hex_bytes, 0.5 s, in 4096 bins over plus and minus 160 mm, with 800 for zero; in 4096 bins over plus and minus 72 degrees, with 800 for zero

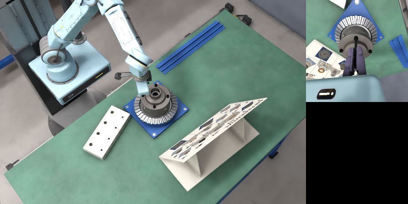R -96 1268 791, 0 100 0, -19 0 98, 5. Base. Camera 1453, -3 87 49, 100 4 0

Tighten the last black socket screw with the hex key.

7F27FE7A3800800800FFF800800800
